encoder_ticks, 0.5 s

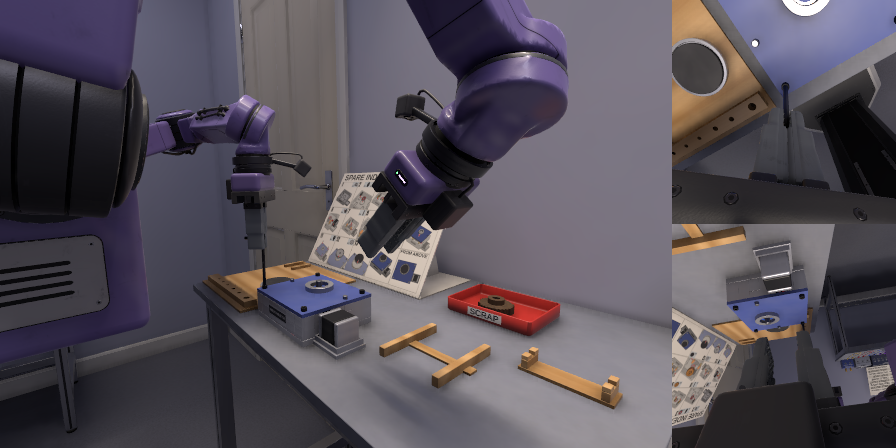R joints 170 7 -20 129 65 -77 63, 372 -215 176, 0 70 -71, -100 0 0, 24. L joints 111 37 82 128 -42 -101 -103, 338 62 141, 0 0 -100, -69 -73 0, 4. Torso joints 673. Base. Camera 86 -498 253, 61 78 -14, 79 -61 -2
3978,2126,1825,3516,2789,1176,2765,24,3316,2465,2987,3501,1574,896,875,4,673,0,0,2048

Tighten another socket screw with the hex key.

3980,2126,1825,3515,2789,1174,2768,24,3262,2472,3034,3496,1575,842,652,0,672,0,0,2048
